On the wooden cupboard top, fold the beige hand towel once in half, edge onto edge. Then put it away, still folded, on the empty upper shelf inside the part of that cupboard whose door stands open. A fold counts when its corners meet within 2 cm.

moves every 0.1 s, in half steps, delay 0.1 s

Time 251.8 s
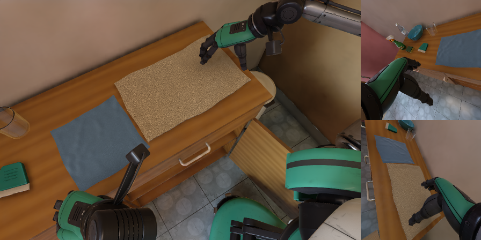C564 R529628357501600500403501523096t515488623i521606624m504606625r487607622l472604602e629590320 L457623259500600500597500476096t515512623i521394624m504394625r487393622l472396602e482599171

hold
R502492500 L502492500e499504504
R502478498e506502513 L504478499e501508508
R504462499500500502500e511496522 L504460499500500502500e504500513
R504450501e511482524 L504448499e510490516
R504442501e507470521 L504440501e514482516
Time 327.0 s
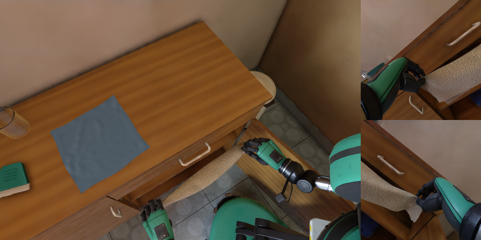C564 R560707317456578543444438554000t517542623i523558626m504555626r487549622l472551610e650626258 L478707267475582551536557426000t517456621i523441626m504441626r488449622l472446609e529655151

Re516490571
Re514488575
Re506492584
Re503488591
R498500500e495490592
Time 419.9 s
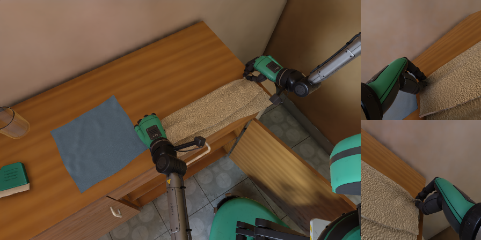C564 R560671380470588537445452568000t516535623i521549625m507548626r487546621l472549610e610561338 L474672328478588542541547422000t516466624i522451625m507451627r488453622l473451610e510623207

hold
R500502498 L502502498
R503502496t503529488r500501500 L503502494t503468486
R503504494498500500500t502521492i499489495m497496496r500505501l499504500 L505502491t502476491i498511495m498505495r499496501l499496500
R505504491t500512497i500498498m498501498r500507500l500505500 L506502487t500485496i499503498m497500497r500495500l500496499
R505502493498500498500t499498501i500510500m498511500r500515501l499516501 L506502489t499500500i499490501m498490500r500488500l499489500
R503500494t500490501i499517500m500515500r500516500l500517500 L503500490t499509501i499490499m499486500r500485500l500486500
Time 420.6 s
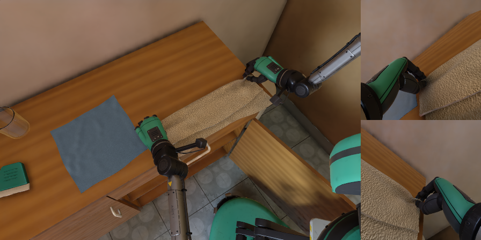C564 R561672379470588536445453569000t515536623i522551626m504550625r487551622l472552610e610561338 L475672326478588541541547422000t516464624i522449626m505449626r487450622l472448609e509624205

R500496498t500482501i498521499m499521500r500518500 L501498494t500518500i498479498m500480499r500482500l499485501
R500494500t500482500i499514499m499514500r500511499l500510499 L502494498t500519500i499483499m500487499r500488500l500491500
R500492500t500486500i500505500m500507500l501507499 L500494500t500517499i500490500r500493500l501491500
R500494500t500490499 L500494502t500514500i501499501
R500494500i501498500 L498494502
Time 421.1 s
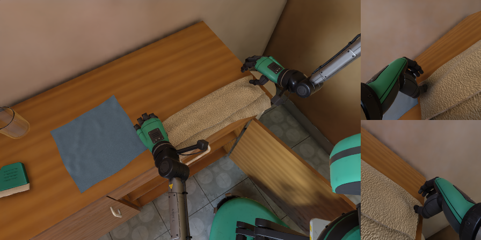C564 R561671379471588536444453569037t515520624i520573625m504572625r487572621l472572609e610560337 L476671325478588541541547422034t515477623i520427625m504429625r487429622l472430610e508624203

R500494502t499497500i500499500 L500492500
R500492502t499500501 L500492500t500504501i500501500
R500490500t499502501 L500492498
R503486492502498502500t500504501 L503486494t499499501
R508480485504498503500t500505500 L508482487502500500500t499498501
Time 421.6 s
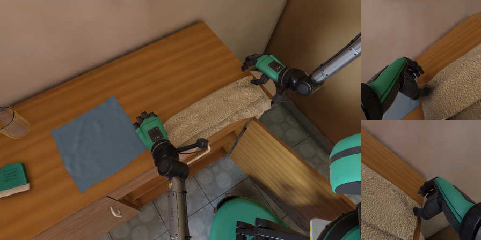C564 R561669379471589536444454569041t515516624i521572625m504572625r487572621l472574609e610558336 L475669326478588541541547422042t515485624i521428626m504429625r487429622l473426609e507624203

R518478474505496505500t500505500 L518480474506500503500t500494501
R524480461505494505500 L526482461509498505500t500494500e485524447
R534488448507492507500t500502500 L533488450513498506500t500495500
R541496439509492509500 L541496441515498508500
R546500434509490511500 L545502436517496508500
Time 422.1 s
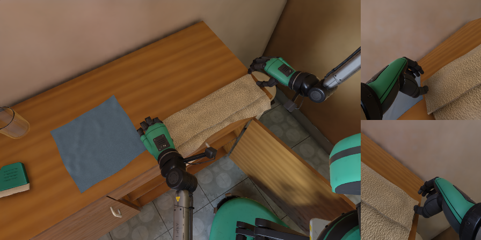C564 R566664371466586539443448564035t515522624i521572625m504572625r487572621l472574609e610555334 L480665318474585546541553426036t515479625i521429626m504429625r487429622l473426609e504628192

R546502430509490511500 L548504434517496508500
R546506432509490509500 L547504436517496510500
R544510433509490509500 L545508438517496510500e536548432
R538518447509492509500 L537516449517498510500e538544443
R528526459509494509500 L530526462515500508500
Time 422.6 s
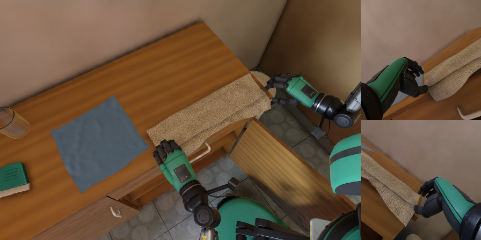C564 R577665353455579542443438554035t515522624i521572625m504572625r487572621l472574609e611563338 L492665301465574557538567436034t515478625i521429626m504429625r487429622l473426609e511644172

R520534471509496509500 L522536473515500508500
R515536480507498507500 L517538478515500508500
R510530487505500505500 L514532484511500508500
R507520491503502505500 L510522489507500505500
R505510495 L505512495504500503500
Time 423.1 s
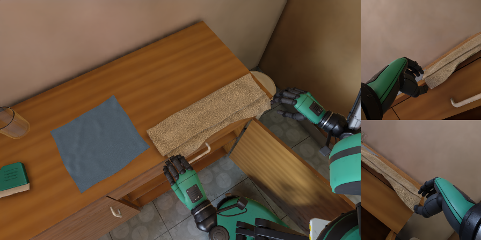C564 R582672346448572546446431548035t515522624i521572625m504572625r487572621l472574609e610580344 L497672294460563566533577446034t515478625i521429626m504429625r487429622l473426609e523654163

hold
hold
R498502500t500498500i500502500m500502500r501503500l500502500 L500502502t500502500i500498500m500498500r500497500l500497500
R496502501t500497500i500503500m500503500l500503500 L499504504502500500500
R495504503t500495500i500505500m500504500r500504500l500504500 L499504506t500505500i500495500m500495500r500495500l500495500
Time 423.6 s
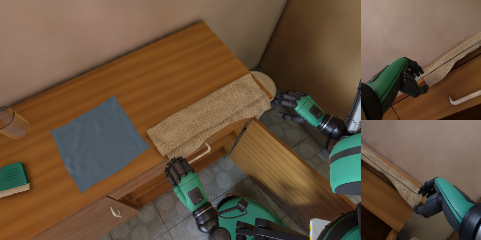C564 R582674345447571547447430548037t515521624i521573625m504573625r488574621l472575609e610583344 L498674294459562567532579447036t515479625i521428626m504428625r487427622l473425610e525655163

R495504505t500497500i500502500m500502500r500502500l500502500 L499506506t500502500i500498500m500498500r500499500l500499500
R493504505502502500500t500495500i500504500m500504500r500505500l500505500 L499506506502500502500t500505500i500495500m500495500r500495500l500495500
R491504505t500498500i500502500m500502500r500502500l500502500 L499508508t500502500i500499500m500499500r500498500l500499500
R491504505t500495500i500506500m500505500r500505500l500505500 L497508508t500506500i500494500m500494500r500494500l500494500
R493504505t500498500i500502500m500502500r500502500l500502500 L497506508502500500500t500502500i500499500m500499500r500499500l500499500
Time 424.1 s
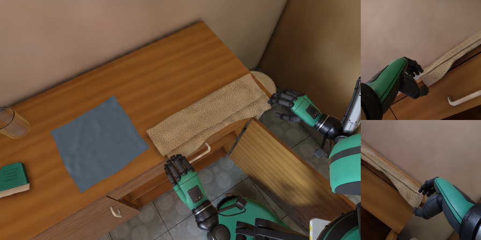C564 R581675346448571548448429548047t515516624i521578625m504578625r488579621l472581609e610584344 L497676295459560568531580448046t515484625i521423626m504423625r487422622l473420610e526656165

R493506505500502500500t500494500i500506500m500506500r500506500l500505500 L499506506t500506500i500494500m500494500r500494500l500494500
R494506503t501498500i500501500m500502500r500502500l500502500 L499508506502500500500t501502500i500498500m500498500r500498500l500499500
R494506503t501494500i500506500m500506500r500506500l501504501 L499508508502500502500t501507500i500493500m500493500r500493500l500494499
R493504505t500498500i500502500m500502500r500502500l500502500 L499508508502500502500t500502500i500498500m500498500r500498500l500499499
R493504505502502500500t500493500i500506500m500506500r500506500l501503500 L499506506t500507500i500494500m500494500r500494500l500497500
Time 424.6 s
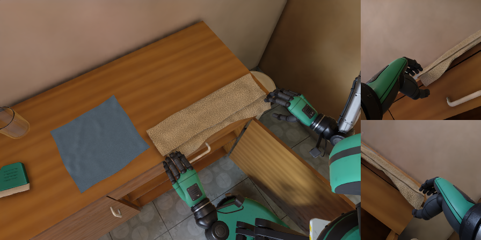C564 R579677348448571548448429548060t515510624i521584626m504585625r488585621l472588610e610585344 L497678297458559569530581449060t515491625i521415626m504415625r487415622l473413609e527656167

R493504505t500498500i500502500m500502500r500502500l500501500 L499506506502500500500t500503500i500497500m500497500r500497500l500497500
R494506503t500493500i500506500m500506500r500506500l500507498 L497506508t500506500i500494500m500493500r500494500l500494499
R493506505l499506498 L497506508502500500500l500495498
R493504507t500496500m500504500 L497506510m500497500
R490502511500502502500 L494504513502500502500
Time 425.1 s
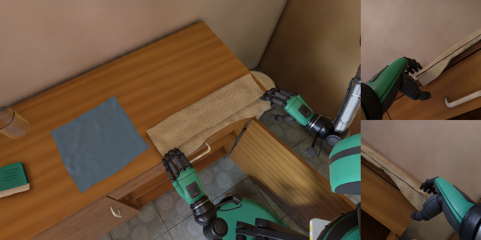C564 R577678349448570549449429548074t515502624i521591626m504591625r488592621l472593608e609586345 L496680299458558570530582451074t515497625i521409626m504408625r487408622l473408608e527656170

R490500513 L489502519
R490500515500500500500 L487500522
R489498519 L485500522
R489498519 L485500522
R489498519 L485500522
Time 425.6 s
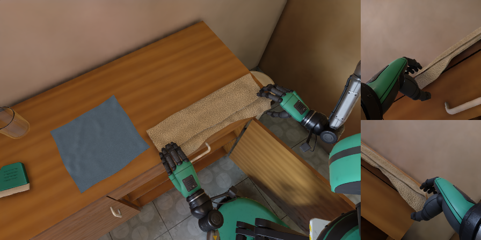C564 R574678353448570550450428548075t515502624i521592626m504592625r488592621l472594608e609585344 L493680305457557570529582451075t515498625i521409626m504408625r487408622l473408608e527655175

R490498517 L486498524
R490498515 L489498519
R492498511 L492498513
hold
L500498502
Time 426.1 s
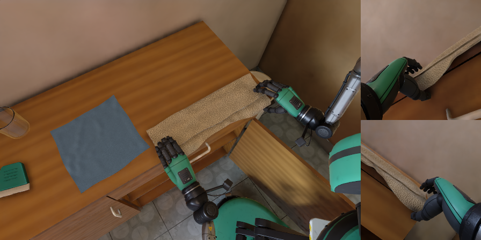C564 R572678357448570550449428548075t515502624i521592626m504592625r488592621l472594608e610584344 L490680309457557570529582451075t515498625i521409626m504408625r487408622l473408608e526654181

L500500500
hold
Ri500501500r500499500l500499500 Lm500501500r500501500l500499500
R500498500t500505500i500498500m500499500r500495500l500495502 L500496498t500497500i500501500r500505500l500503501
R502496500t500502500i500499500m500498500r500497500l500499500 L500492498t500494500i500503500m500502500
R502492498t500504500r500496500l500497501 L503490496t500494500m500502500
R503492496t500512500i500494500m500496500r500497500l501496501 L503488496t500494500i500503500m500503500r500503500l500502500
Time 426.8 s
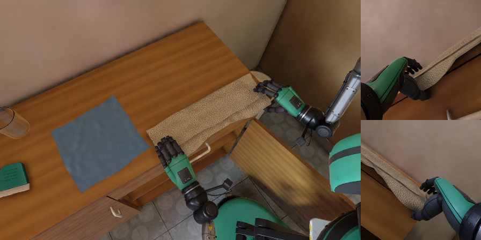C564 R572678357448570550450428548072t515504624i521591626m504591625r488589621l472591609e610583344 L490679309457557570529582451072t515496625i521410626m504409625r487412622l473410609e526654181

R503492496t500503500i500496500m500496500r500498500l500500499 L503490492500500498500t500495500i500503500m500503500r500503500l500503500
R505494497t500502500i500496500m500495500r500497500l500500499 L505492491t500495500i500504500m500504500r500504500l500503500
R505494497t500501500i500500499m500499500r500496500l499500499 L505494491t500495500i500504500m500504500r500504500l500503500
R505496497t500509500i500497500m500499500l499500499 L505494491t500494500i500505500m500505500r500504500l500503500
R505496497t500503500i500496500m500495500r500497500l499503498 L505494491t500499500i500503500m500504500r500502500
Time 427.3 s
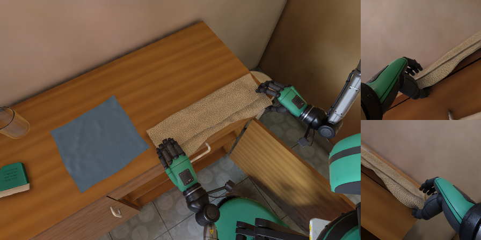C564 R573676356448570550450428548061t515510625i521586625m504586625r488584621l474583611e610582344 L491677308458557570530582451059t515489625i521415626m504414625r487417622l473415609e526655178

R505496497t500504500m500497500r500496500l499500498 L505494493t500496500i500502500m500502500r500503500l500503500
R503496496t501513498i500490499m500494499r500495500l499498498 L503494494t501485497i500508499m500504499r500504500l500504500e493496493
R503498496t500503500i500496500m500496500l499503498 L503496494t500497500i500504500m500505500r500505500
R505498497i500495500m500495500r500496500l500500499 L503494492t499500500i500504500m500505500l500503500
R505496495t499498501i500496501m500496501r500495500l500496500 L505496493t499502501i500504500m500504501r500504500l500504500
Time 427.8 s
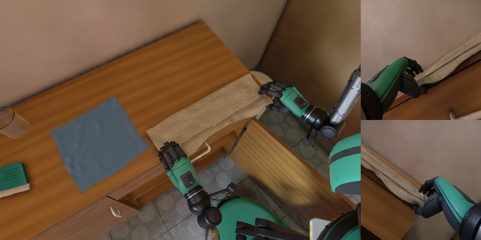C564 R574675355448570550450428548041t516522624i521577625m504580625r488578621l473581609e610581344 L492676306458557570530582451040t516477624i521423625m504420625r487422622l473420609e525654176

R505496495t500501500m500495500l500495500 L505494495m500505500
R503496494t500504500i500495500m500495500r500495500l500495500 L505496495t500497500i500502500m500501500r500505500l500505500
R503498494t500504500m500495500l500495500 L503496494t501486497i500507499m500504499r500505500l500505500
R505498497t500506499i500495499m500499500r500494500l500492500 L501496494t500496500i500504500m500505500l500503500
R505498497t501515497i500491498m500496499r500495500l500492500 L503494496t500495499m500503500r500503500l500503500
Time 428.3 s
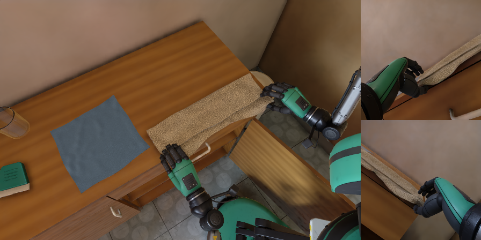C564 R575674354448570550450428548035t515522625i521571626m504573625r488571621l473576609e610581344 L493675304458557570530582451034t515476624i521428625m504426625r487429622l473427609e526655174

R503498496t500502500i500499500m500499500r500498500l500497500 L503496496t501490498i500506499m500504499r500504500l500504500
Rt500507498i500497499m500496499r500497500l500497500 Lt500501500i500501500m500501500r500501500l500501500
Rt499493501i500504501m500499500r500503500l500503500 Lt500506501i500499500r500498500l500498500
Lt499509502m500500501
Rr500503500
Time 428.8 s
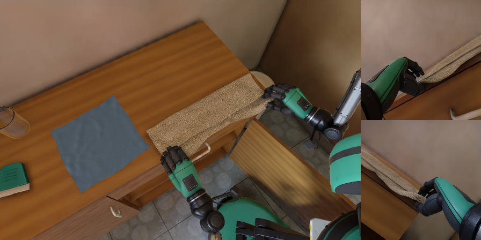C564 R576674354448570550450428548022t515531623i521566624m504569625r488567621l472569609e610581344 L494674303458557570530582451025t515471623i521433625m504430625r487432622l473430609e526655173

hold
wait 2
R502498498m500501500r500499500l500499500 Lt500498500i500499500r500502499l500502500
R503498494t501504500i500498500m500499500r500494500l500494500 Li500501500m500502500
R505500493t501501500r500498500l500498500 L502500498t500495499r500505500l500506500
R505500491502502502500t501504499i500497499m500499500r500496500l500496500 Lt500497500m500502500r500502500l500502500
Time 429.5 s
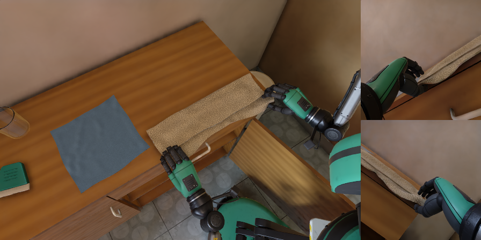C564 R576674353448570550449428548029t515525624i521569625m504569625r488568622l472570609e610581344 L494674303458557570530582451029t515475624i521431625m504431625r487431621l473429609e526655173

R505500493t501513496i500493498m500496499r500497500l500497500 L502500498498500502500i500499500r500503500l500503500
R505502495t500503500i500496500m500496500r500497500l500497500 L500502498t501492498i500503499m500503499r500503500l500503500
R505502497 L500504498t500499500i500501500m500502500r500502500l500502500
R505504497t499497502i500499501m500497501r500497500l500497500 L503504496t500497500i500503500m500505500r500504500l500503500
R503504496t500501501i500497500m500496500 L503504496i500502501
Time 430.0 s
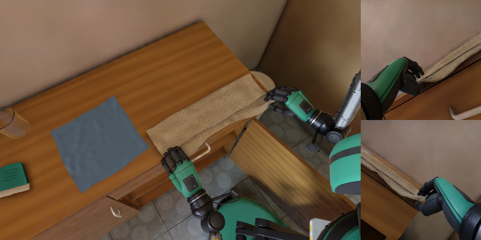C564 R577674351448569551451427548018t515531623i521563625m504565625r488563621l472565609e610583344 L494675303457558570529582450019t516468623i521433624m504435625r487436622l472435609e526655173

R503504496i500496500m500496500r500496500l500496500 L503504496t500497501i500505501m500505500r500504500l500504500
R503504496t500504500i500496500m500495500 L503504496t500497500m500504500r500503500
R505504497t500504500i500496500m500496500r500496500l500496500 L503504496t500496500i500506500m500505500r500504500l500505500
Rt500505500i500495500m500496500 L500504498t500496500i500507500m500504500
R503502496t500505500i500494500m500495500r500495500l500495500 L500504498t500492498i500505498m500502499r500505500l500505500
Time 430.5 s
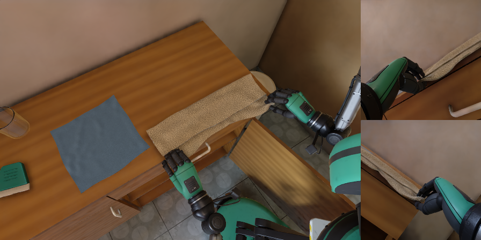C564 R578676351448569551451427548012t515532624i521560626m504559625r488558622l472560609e610585344 L495676302458558570529582450010t515465624i521439626m504441625r487441622l472439609e526655172

R503504496t500505500i500494500r500495500l501494500 L503504496t502480493i499511496m500505498r500505500l500505500
Rt500506500i500493500m500495500r500495500l501494500 L503504496t503471486i499515493m500509496r500505500
R502502498t500507500i500493499m500495500r500495500l500494500 Lt503473486i499516493
Rt500508499i500492498m500495500r500495500l500495500 L500502500
Rt500505498i500495498m500494499r500496500 Ll500501500
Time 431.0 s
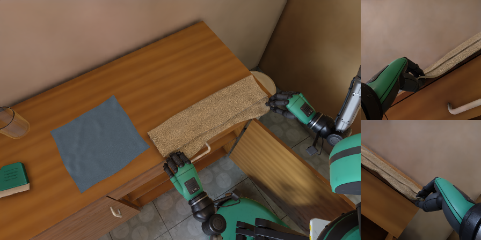C564 R578676350448569551451427548003t515535626i521554627m504553626r488551622l472552610e609586345 L495677302458558570529582450000t516457622i521444625m504445624r487448622l472446609e526656172

Rt501515495i499491497m500497498 Lt503475487
Rt503528489i498485494m500494496 Lm501508497
Rt504540482i497480491m501492495
Rt504540481i497479490 Lr500501500
Li498517493l500501500
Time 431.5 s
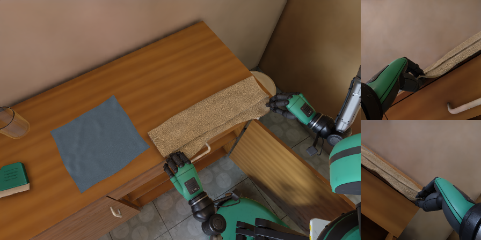C564 R578676350448569551451427548000t515537626i522552626m504550625r488547622l472549609e609586345 L495677302458558570529582450000t516456622i522444625m504446625r487449622l472447609e527656172

hold
Rt504537482
L500498500t504474487
R500492502498498498500 L498490498498500498500
R500482502496496497500 L498480498496500497500
R499468504495496495500 L496466497493500495500m501508496
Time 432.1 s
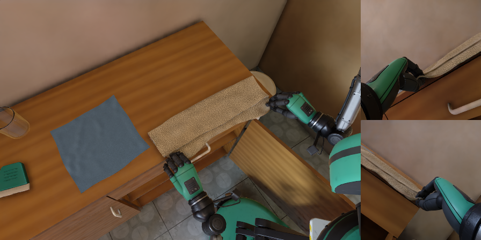C564 R578676350448570550450428548000t516538625i522553626m505550625r488547622l472549609e609585344 L495676301458559569530581450000t515456623i520444625m504446625r487450622l472448609e526656172

R497456506495494493500e513432482 L495454495489500492500
R499448504495492493500e514418476 L495444493487500490500
R502444500493492493500 L497442492487500490500
R504442499495492495500 L501440492487500492500
R505442495497492495500 L501442490485500492500
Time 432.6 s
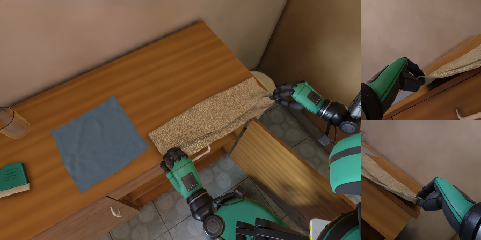C564 R579664351450575543443434549000t516538625i522553626m505550625r488547622l472549609e612567339 L494663300462568563535573442000t515456623i520444625m504446625r487450622l472448609e518650170

R505442493497492495500 L501442490485500492500e449454503
R507444491497492495500 L502442488487500492500e453454504
R510450485496490497500 L506450483489500492500
R513460480498490500500 L511460477491500495500
R521474469500492500500 L519474468
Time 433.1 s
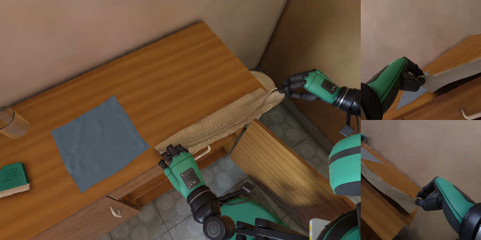C564 R580651348450578537437438547000t516538625i522553626m505550625r488547622l472549609e608549331 L495651296467576555540565435000t515456623i520444625m504446625r487450622l472448609e507640169

R526488461500492502500 L524486461
R528496458502492502500 L526494455502500500500
R526498459502494502500 L526498457504500501500
R521500469502496502500 L519500468e506502469
R513500480500496502500 L513500480
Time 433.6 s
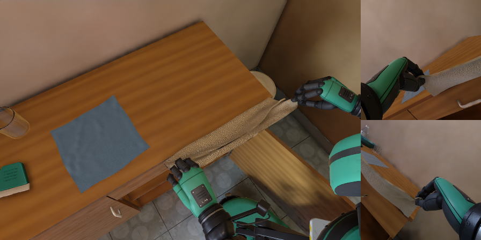C564 R587647337447577534435437542000t516538625i522553626m505550625r488547622l472549609e607549331 L501647285467577555540564434000t515456623i520444625m504446625r487450622l472448609e507640161

R507500491 L505500491
L503500496
R500500500
hold
hold
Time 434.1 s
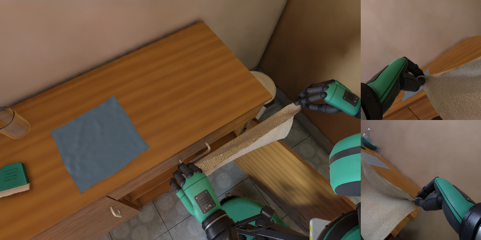C564 R588647335446577534435436541000t516538625i522553626m505550625r488547622l472549609e608551332 L503647284467577555540564434000t515456623i520444625m504446625r487450622l472448609e508640158

hold
hold
hold
hold
hold
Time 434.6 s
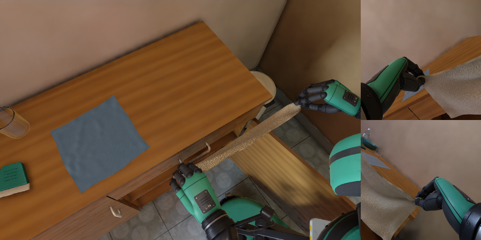C564 R588647335446577534435436541000t516538625i522553626m505550625r488547622l472549609e608551332 L503647284467577555540564434000t515456623i520444625m504446625r487450622l472448609e508640158

hold
hold
hold
hold
hold
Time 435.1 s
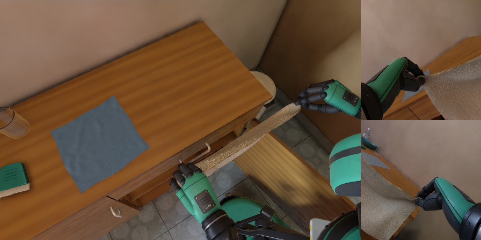C564 R588647335446577534435436541000t516538625i522553626m505550625r488547622l472549609e608551332 L503647284467577555540564434000t515456623i520444625m504446625r487450622l472448609e508640158

hold
hold
hold
hold
hold
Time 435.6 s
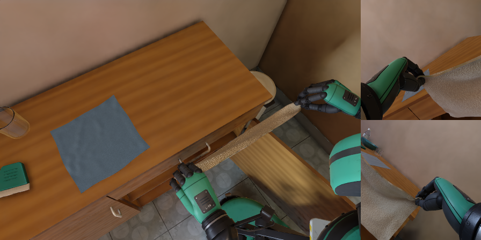C564 R588647335446577534435436541000t516538625i522553626m505550625r488547622l472549609e608551332 L503647284467577555540564434000t515456623i520444625m504446625r487450622l472448609e508640158

hold
hold
hold
hold
hold
